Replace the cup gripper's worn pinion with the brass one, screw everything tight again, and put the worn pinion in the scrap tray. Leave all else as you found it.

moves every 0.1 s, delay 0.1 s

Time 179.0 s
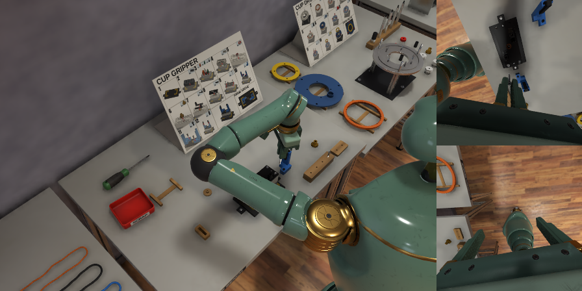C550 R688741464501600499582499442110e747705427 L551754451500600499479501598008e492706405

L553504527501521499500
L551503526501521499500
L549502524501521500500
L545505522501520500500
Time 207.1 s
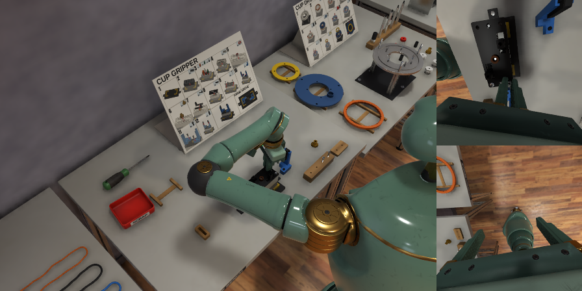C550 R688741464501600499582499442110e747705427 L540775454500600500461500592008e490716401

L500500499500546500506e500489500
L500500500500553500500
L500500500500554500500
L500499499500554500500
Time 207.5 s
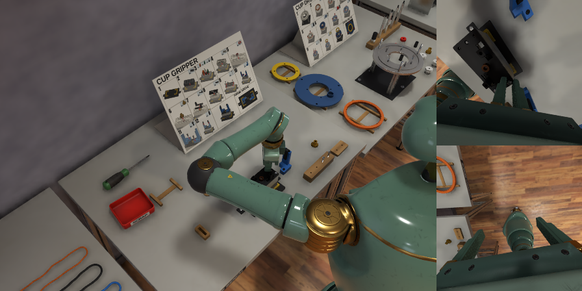C550 R688741464501600499582499442110e747705427 L540775454500600500515500599014e490713401

L500499500500554500500
L501500500500554500500
L500499500501554500500
L500499500501553500500
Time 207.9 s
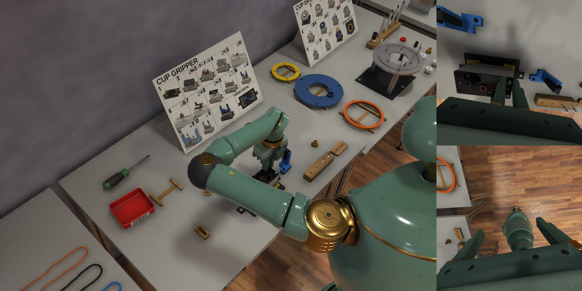C550 R688741464501600499582499442110e747705427 L540775453500600499584500555014e490710402

L500499500500554500500e501489501
L500500500500553500500
L500499500500553500500
L500499499500553500500
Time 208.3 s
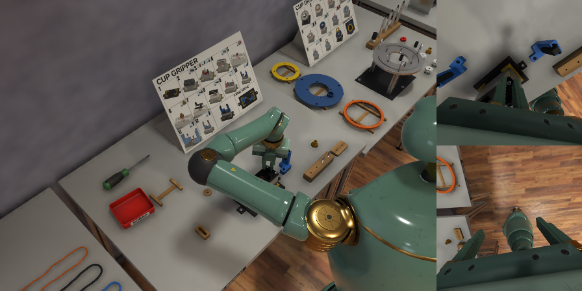C550 R688741464501600499582499442110e747705427 L540775453500600500597500475014e491706402

L500500499500554500500
L500500500500554500500
L500499500500554500500
L500499500500554500500
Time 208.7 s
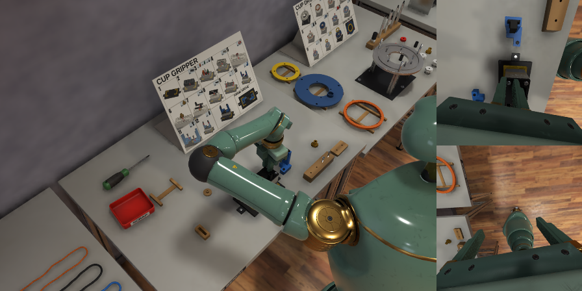C550 R688741464501600499582499442110e747705427 L539775453500600500548500412014e491703402

L500499500500554500500e503490502
L500500499500553500500
L500499499500554500500
L500499500500554500500
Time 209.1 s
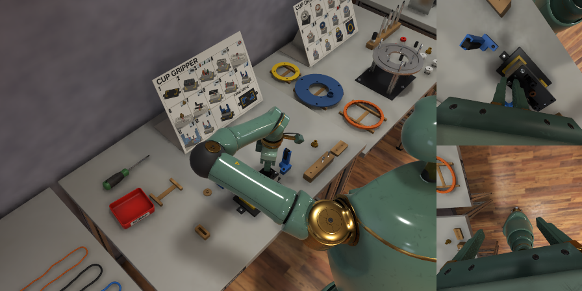C550 R688741464501600499582499442110e747705427 L539775454500600501467500406014e492699403

L500499500500550500500
L500500499500531500500
L500500499500506500486
L500500500500478500500
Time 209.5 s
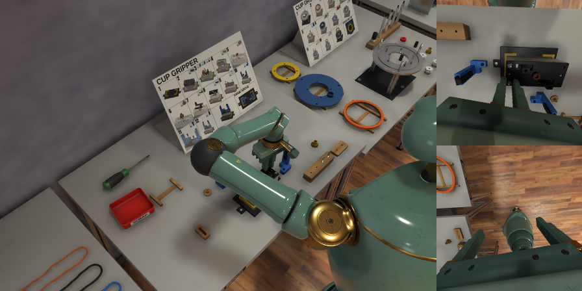C550 R688741464501600499582499442110e747705427 L539775454500600501415501448014e493697403

L500500500500456500500
L500500500500447500500
L499500500500446500500e499505500
L499500499500446500500
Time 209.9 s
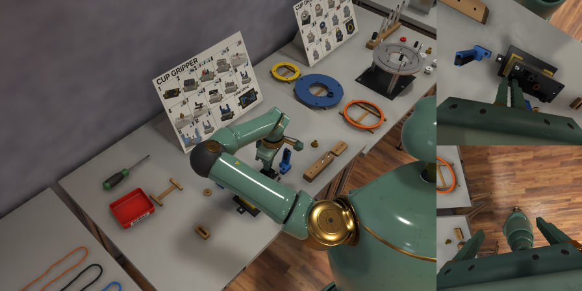C550 R688741464501600499582499442110e747705427 L539775454500600501455500411008e492699403

L500500499500447500500
L500500499500446500500
L500500499500446500500
L500500499500446500500
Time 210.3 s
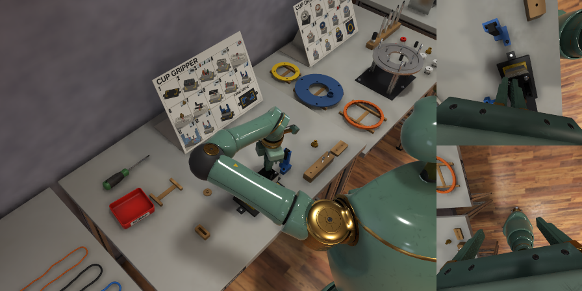C550 R688741464501600499582499442110e747705427 L539775453500600500535501406008e492702403

L500500499500446500500e499505499
L500500499500447500500
L500500499500447500500
L500500498500447500500
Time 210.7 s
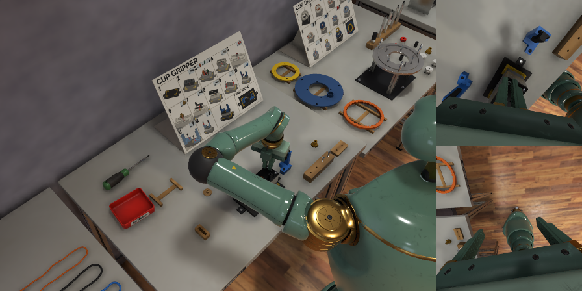C550 R688741464501600499582499442110e747705427 L540775453499600500593501463008e491705402

L500500498500446500500
L500500498500445499500
L501500498500447499500
L501500498500447500500e499505499
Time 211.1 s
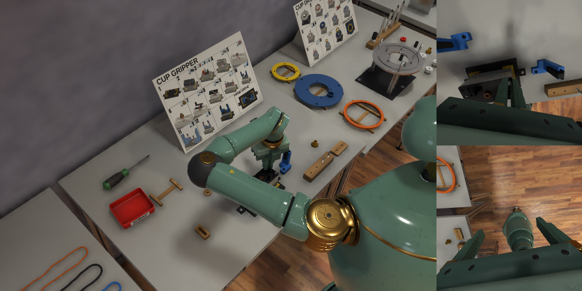C550 R688741464501600499582499442110e747705427 L540775454500600500590500544008e490709401

L501500499499446500500
L501500499499445499500
L501500499500447500500
L501500499500448500500
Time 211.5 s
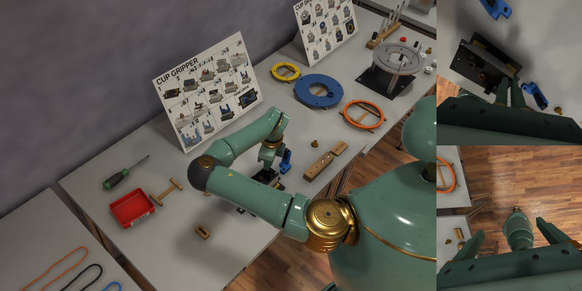C550 R688741464501600499582499442110e747705427 L540774454500600500527500596008e490712401

L501500499500451499500
L501500499500469499500
hold
L501500499500499500500
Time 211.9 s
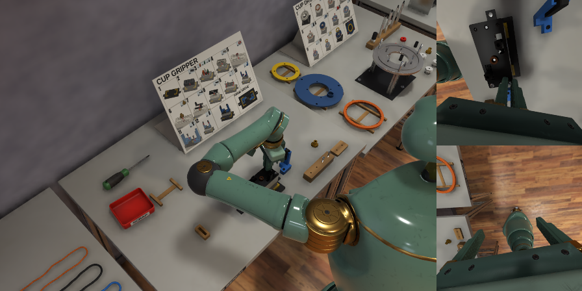C550 R688741464501600499582499442110e747705427 L540774454500600500462500592008e490716401

hold
hold
L501500500500524500514
L501500500500547500506
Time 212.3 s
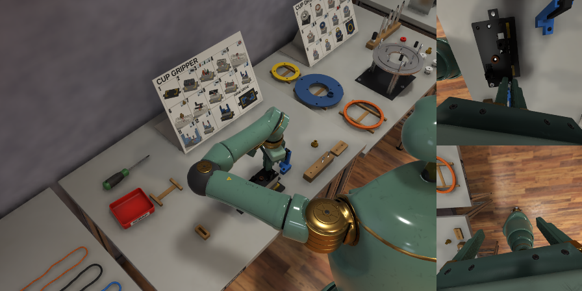C550 R688741464501600499582499442110e747705427 L540774454500600500465500594008e490716401

L501500500500554500500e501488502
L500499500500554500500
L499499500500553500500
L500500499500554500500
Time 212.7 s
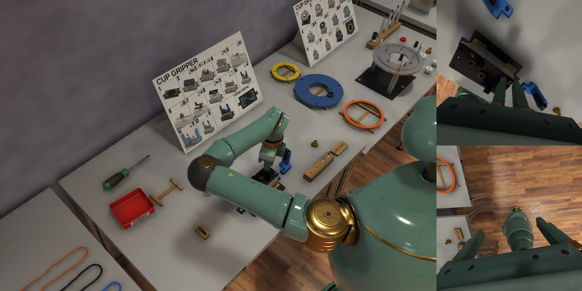C550 R688741464501600499582499442110e747705427 L540775454500600500545500589014e490712401

L501500499500554500500
L500499500500554500500
L500499500500553500500
L500499500500553500500
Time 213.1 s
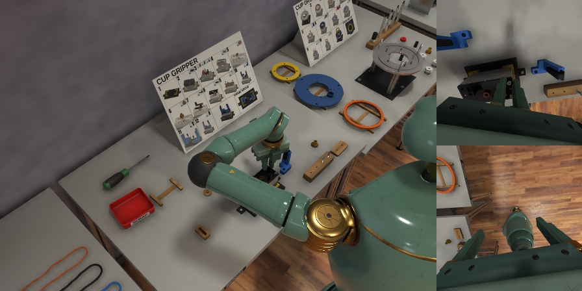C550 R688741464501600499582499442110e747705427 L540775453500600500596500527014e491709402

L500499499500554500500e502489502
L500499499500553500500
L500499500501553500500
L500500500500553500500
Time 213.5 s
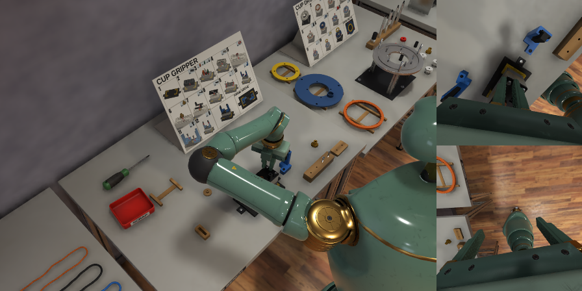C550 R688741464501600499582499442110e747705427 L540774453500600500585500447014e491705402

L500500499500553500500
L500499499500554500500
L500499499500554500500
L500500499500554500500
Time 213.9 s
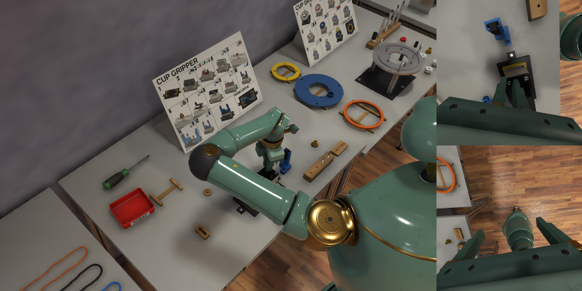C550 R688741464501600499582499442110e747705427 L539774453500600500519501402014e492702402

L500499500500554500500e503491502
L500499500500553500500
L500500500500554500500
L500500500500550500500
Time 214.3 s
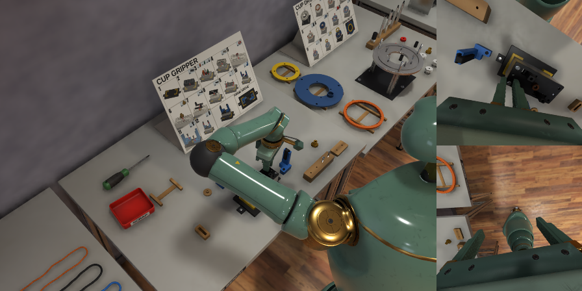C550 R688741464501600499582499442110e747705427 L539774454500600501440501420014e492698403

L500499500500531500500
L500499500500506500486
L500500500500478500500
L500500500500457500500
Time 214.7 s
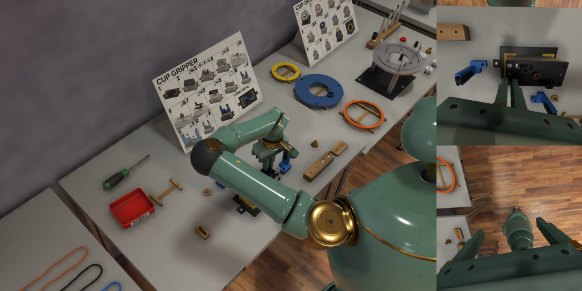C550 R688741464501600499582499442110e747705427 L539774454500600501419501442008e493697403

L500500500500448500500
L500500499500446500500e499503499
L500501499500446500500
L500501499500446500500
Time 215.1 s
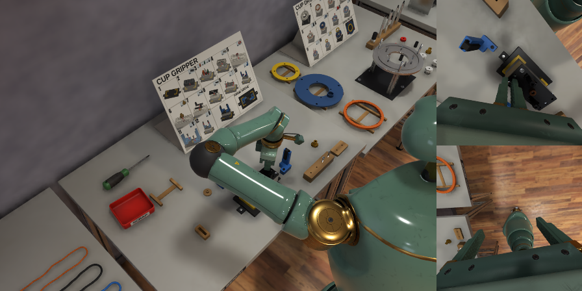C550 R688741464501600499582499442110e747705427 L539774454500600501484501401008e492699403

L500501499500447500500
L500500499500446499500
L501500499500446499500
L501500499500446500500
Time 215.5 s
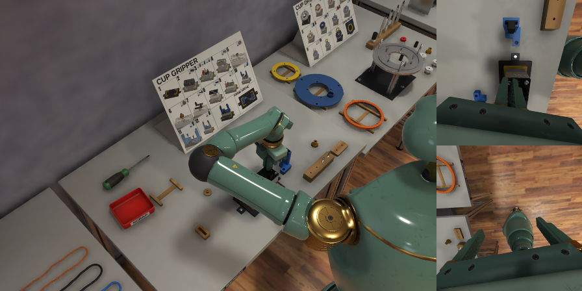C550 R688741464501600499582499442110e747704427 L539774453500600500562500421008e491703402

L500500499500446500500
L500500499500446500500e500505501
L500500499500446500500
L500500499500446500500
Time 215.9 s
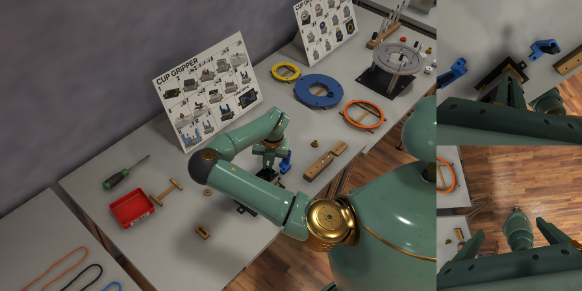C550 R688741464501600499582499442110e747705427 L540774453499600500600501493008e491706402

L501500499500447499500
L501500499500447499500
L500501499500446500500
L501500499499446500500
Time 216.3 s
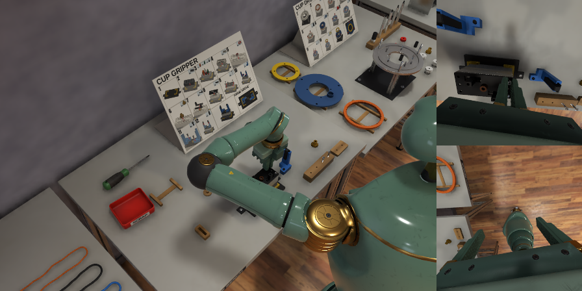C550 R688741464501600499582499442110e747705427 L540774454500600500573500569008e490710401

L500499499499446500500
L500498500500447500500e500505500
L501496500500446500500
L501496499500450500500
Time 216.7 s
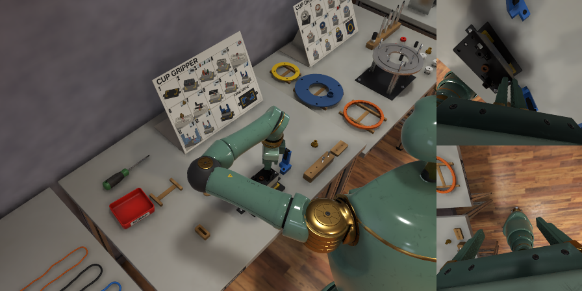C550 R688741464501600499582499442110e747705427 L540774454500600500497500600008e490713401

L500498500500470500500
hold
L500499499500499500500
hold
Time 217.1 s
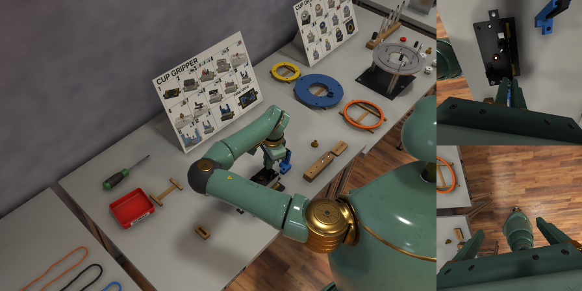C550 R688741464501600499582499442110e747705427 L540773454500600500461500592008e490715401

hold
L500500500
L500499500
L500493499
L500486499
L500475499
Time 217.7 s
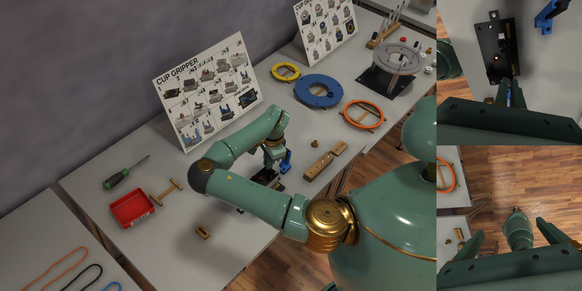C550 R688741464501600499582499442110e747705427 L540772454500600500461500592008e490714401

L500465500
L501463501
L506469502500502500500
L531481508500516500500
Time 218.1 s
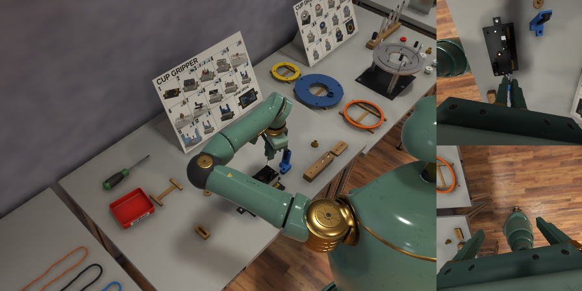C550 R688741464501600499582499442110e747705427 L540758454500600500461500592008e490708401

L557492515500530500500
L563499517500533500500e536490546
L560501515500532500500
L555504513501529499500
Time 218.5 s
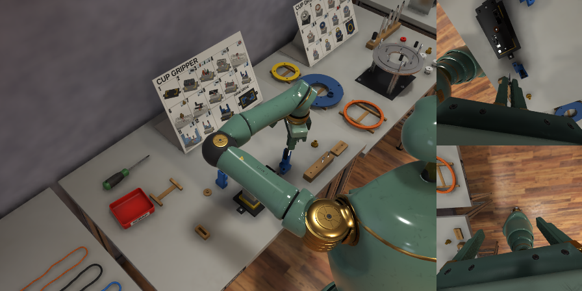C550 R688741464501600499582499442110e747705427 L560753459500600499496501600008e502703416

L549510512501526499500
L538520509500521499500
L527528506501514499500
L514534503501507499500
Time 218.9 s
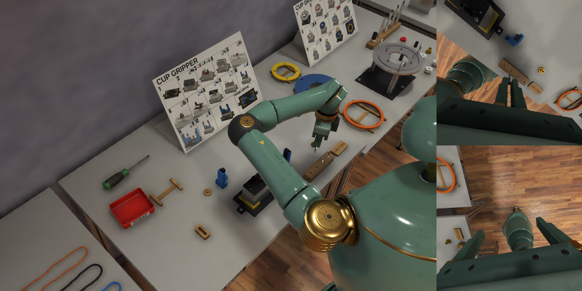C550 R688741464501600499582499442110e747705427 L582758464499600499535501594008e518703430

L505536500
L500529499
L500518499
L500507500
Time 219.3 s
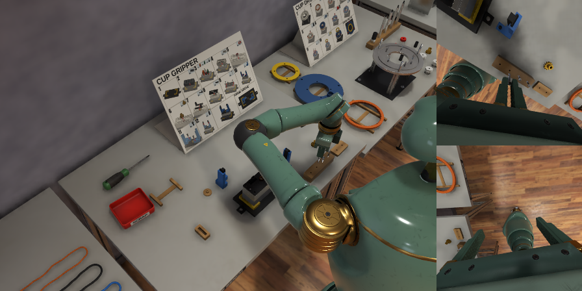C550 R688741464501600499582499442110e747705427 L586773465500600500541500591008e520712432

L500502499
hold
hold
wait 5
L500503500
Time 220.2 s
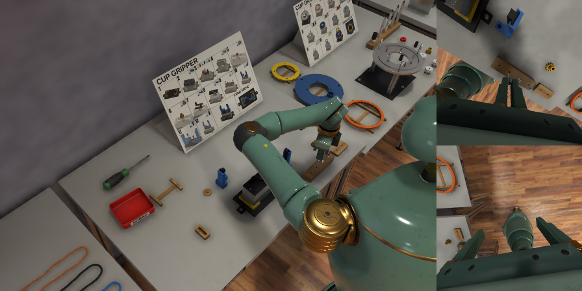C550 R688741464501600499582499442110e747705427 L586775465500600500541500591008e520713432

L500506500
L500508500
L500509500499500499500
L500508500
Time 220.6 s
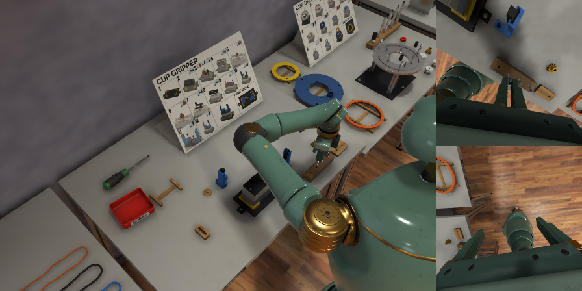C550 R688741464501600499582499442110e747705427 L586777465500600499541500591008e521715432

L500505500
hold
hold
hold
hold
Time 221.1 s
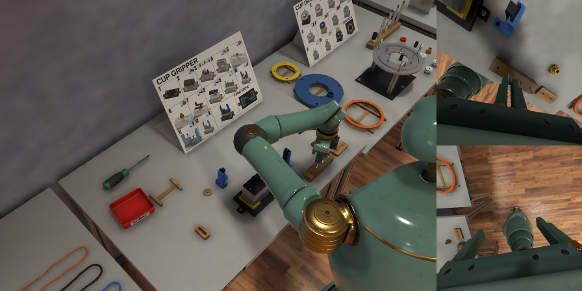C550 R688741464501600499582499442110e747705427 L586779465501600499541501591008e521717432

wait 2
L500502500
L500505500
L500508500
L500510500
L500509500
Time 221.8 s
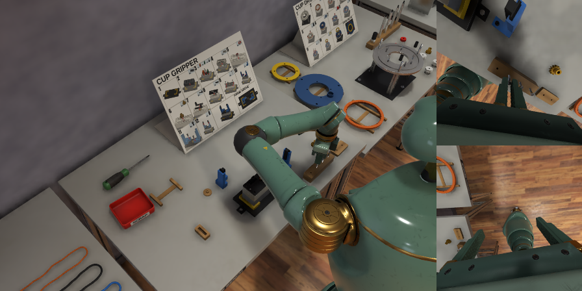C550 R688741464501600499582499442110e747705427 L586782465501600499541501591008e521718432

L500505500
L500502500
L500501500501500500514
L500500500501500500507
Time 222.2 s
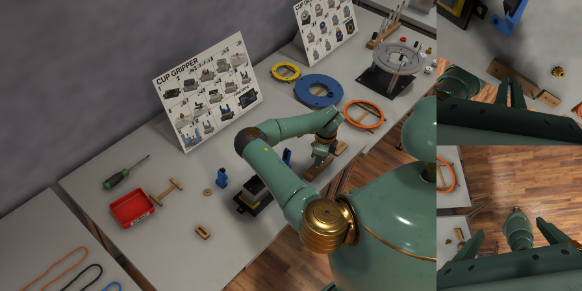C550 R688741464501600499582499442110e747705427 L586784465501600499541501591008e521719432

hold
L500500499
hold
hold
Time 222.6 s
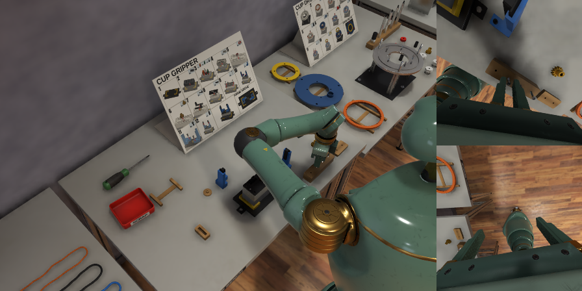C550 R688741464501600499582499442110e747705427 L586785465501600499541500591015e521720432

hold
hold
hold
hold
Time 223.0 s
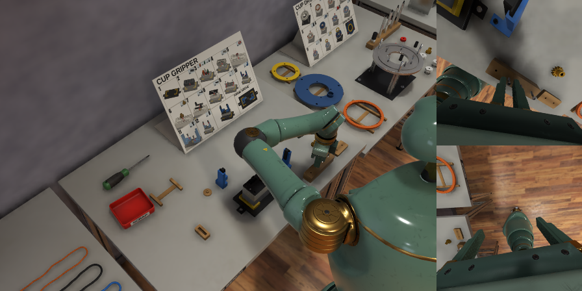C550 R688741464501600499582499442110e747705427 L586785465501600499541500591015e521720432

L500494500
L500486500
L500476499500501500500
L500469499500503500500
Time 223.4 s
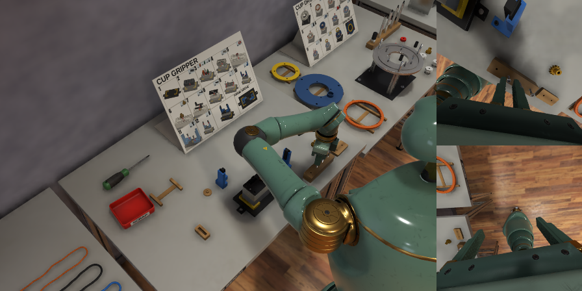C550 R688741464501600499582499442110e747705427 L586780465501600499541500591015e521718432

L497468498500509500500
L494471497500518500500
L489480496500530500500
L485488494500541500500
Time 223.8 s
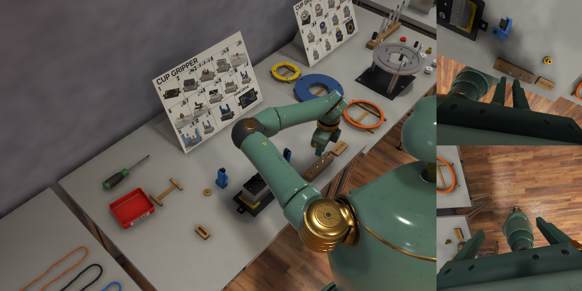C550 R688741464501600499582499442110e747705427 L584767464501600500560500580015e519709431

L483495492500547501500
L483498491500551500500
L482498491500552500500
L481498491501552500500
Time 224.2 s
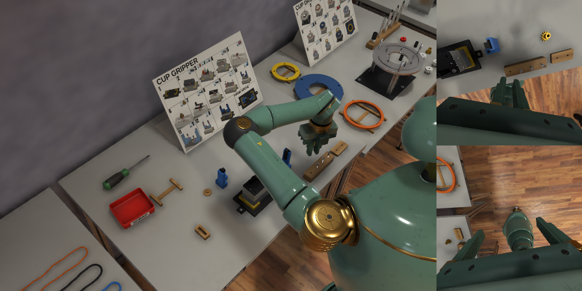C550 R688741464501600499582499442110e747705427 L576765461501600499598499519015e513703427

L482499490500553500500
L482499491500552500500
L482498492500552500500
L482498491500552500500
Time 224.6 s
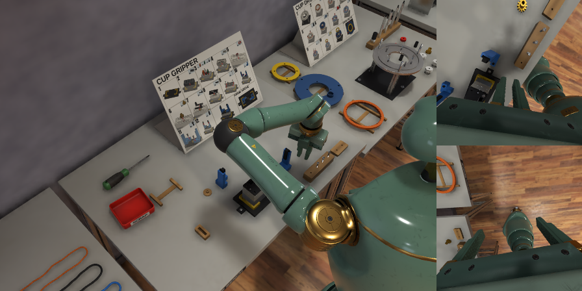C550 R688741464500600499582499442110e747705427 L567765457500600500581500442015e507698421

L481498491500553500500
L481499491500553500500
L482499491500553500500
L482499491500552501500
